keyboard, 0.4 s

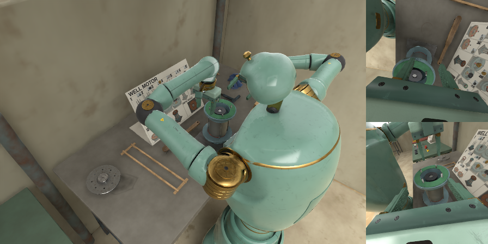R 254 695 899, -68 31 -66, -69 0 72, 100. L 90 695 786, 0 100 1, -77 0 64, 62. Base. Camera 952, -1 70 71, 100 1 0

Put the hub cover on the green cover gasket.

L> a75 f14 s38 q1 z4
